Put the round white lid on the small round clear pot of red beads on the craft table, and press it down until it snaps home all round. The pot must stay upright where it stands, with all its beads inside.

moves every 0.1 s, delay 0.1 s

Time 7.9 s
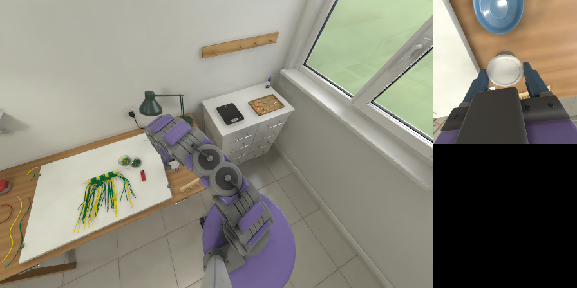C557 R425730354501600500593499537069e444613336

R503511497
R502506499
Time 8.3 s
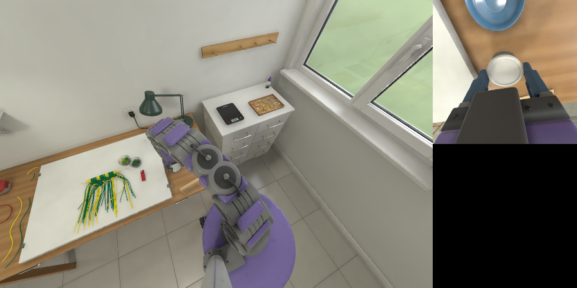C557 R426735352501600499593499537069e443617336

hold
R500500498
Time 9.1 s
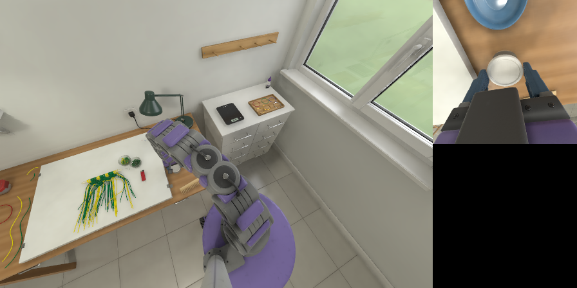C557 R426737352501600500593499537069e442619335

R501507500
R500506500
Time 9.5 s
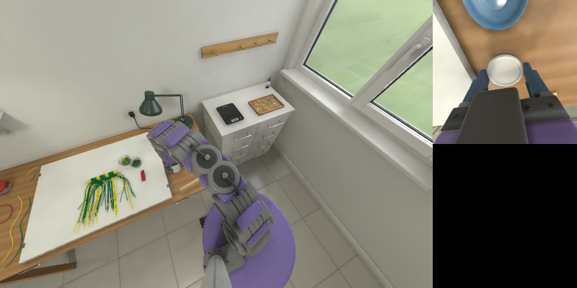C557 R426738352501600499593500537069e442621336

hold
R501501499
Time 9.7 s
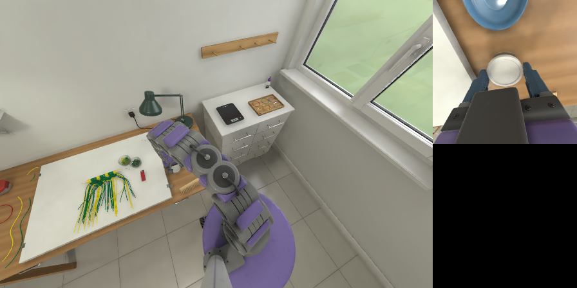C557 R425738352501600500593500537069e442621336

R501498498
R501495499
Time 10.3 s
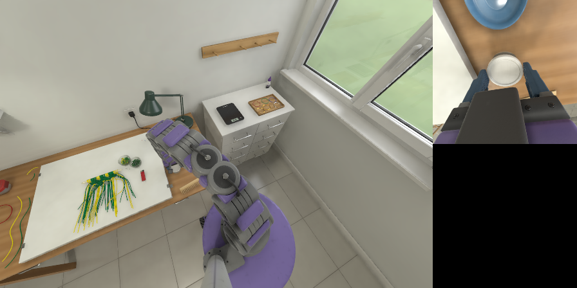C557 R426737352501600500593500537069e443619335

hold
R501501500
R501504500
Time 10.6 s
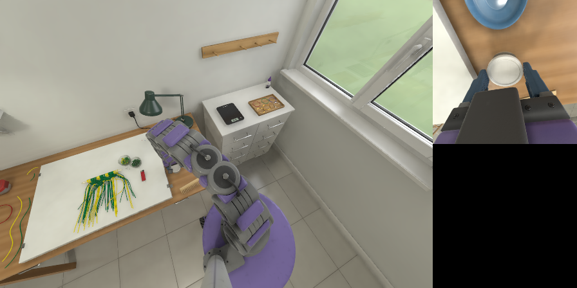C557 R426737352501600499593500537069e443619335

R501504500
R501502500
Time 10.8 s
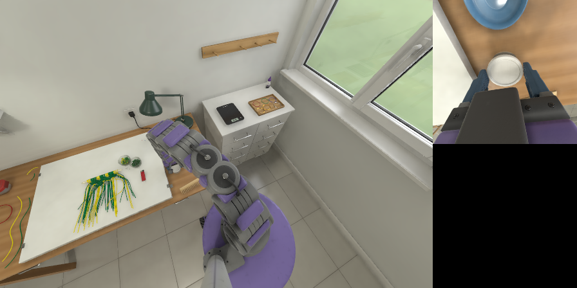C557 R426738352501600499593499537069e443620335

hold
hold
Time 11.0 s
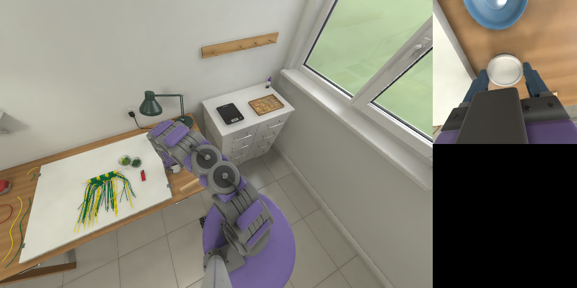C557 R426738352501600499593500537069e443620336

R501502500500500500525
hold
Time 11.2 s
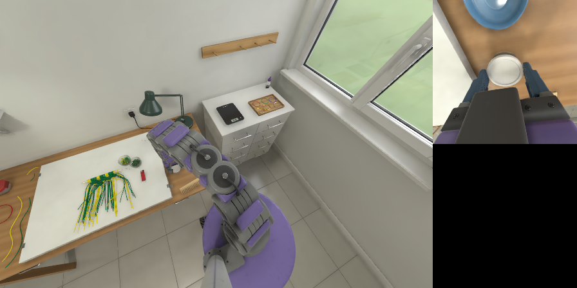C557 R426738352501600499593500537069e443620336

hold
hold
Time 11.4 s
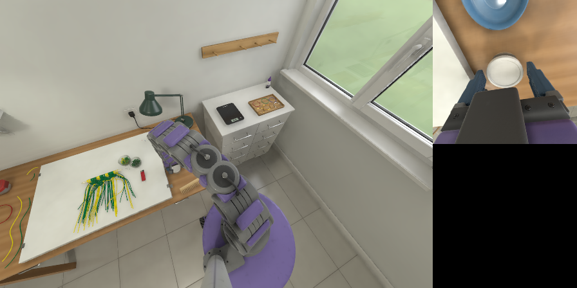C557 R426739352501600499593500537086e443621336

hold
hold
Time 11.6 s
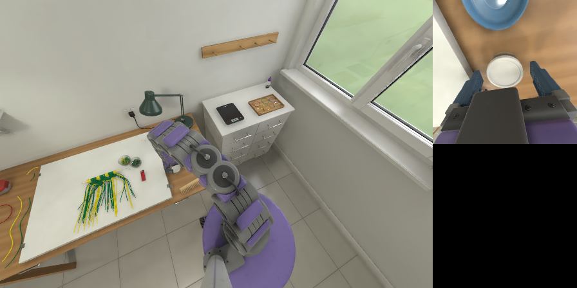C557 R426739352501600499593500537094e443621336

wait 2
R501491500
R501480500
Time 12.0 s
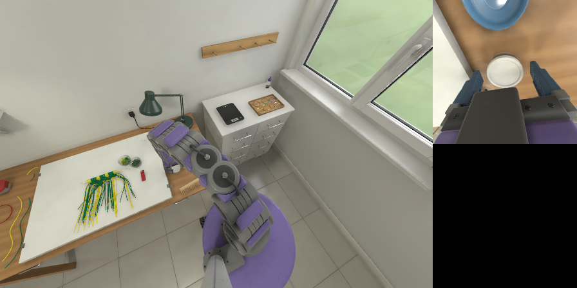C557 R426739352501600499593500537094e443621336

R500468500
R500459498
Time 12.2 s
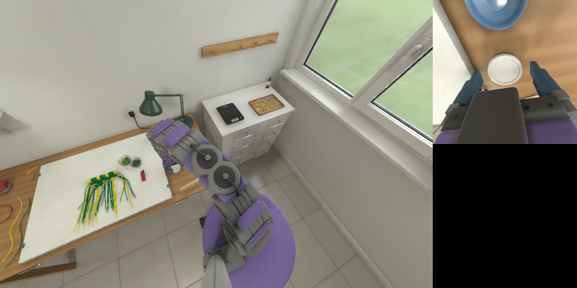C557 R426735352500600500593500537094e443617335

R500457497
R499461499500500500500
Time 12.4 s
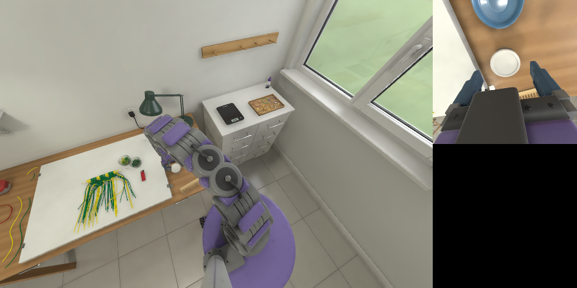C557 R426727352500600500593500537094e444609333

R500469500
R501477500
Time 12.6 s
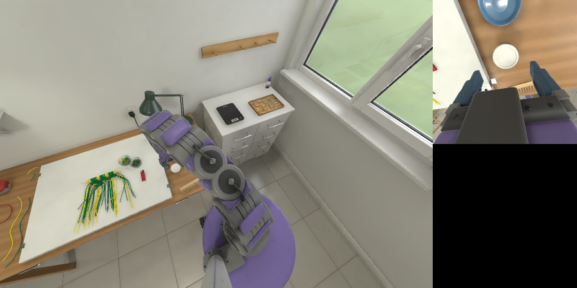C557 R425718351500600500593500537094e445602332

R502487499
hold
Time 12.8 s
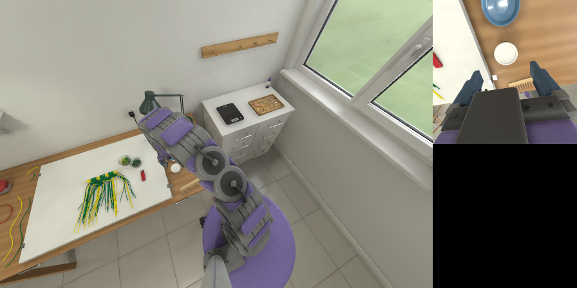C557 R425713352500600500593500537094e445597331

R501498500
hold
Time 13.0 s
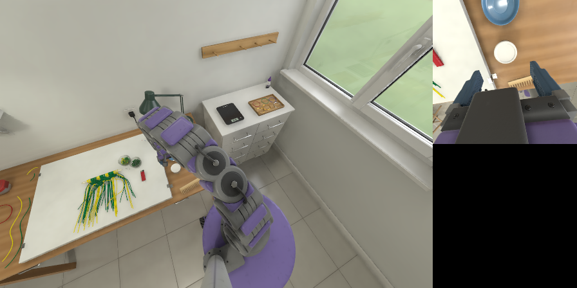C557 R425712351500600500593500537094e445597331

hold
hold
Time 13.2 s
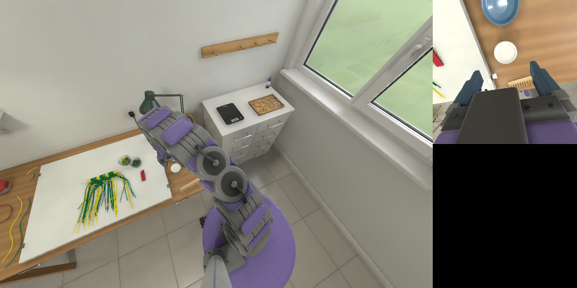C557 R425712351500600499593500537094e445597331

hold
hold
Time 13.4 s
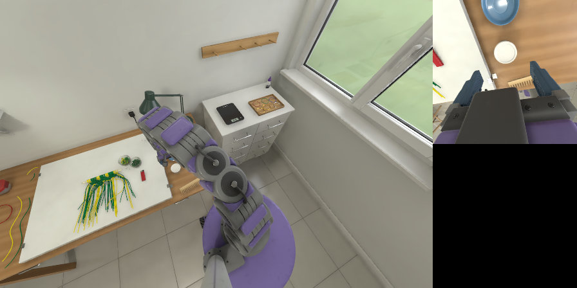C557 R425712352500600499593500537094e445597331

hold
hold
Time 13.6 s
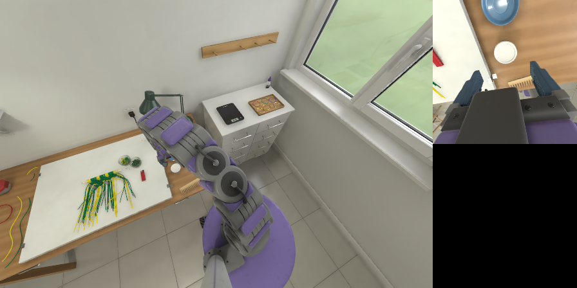C557 R425712352500600499593500537094e445597331

hold
hold
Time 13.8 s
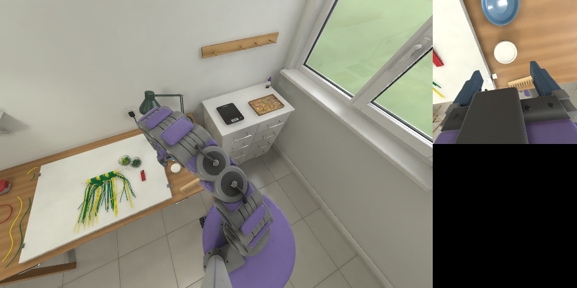C557 R425712352500600499593500537094e445597331

done
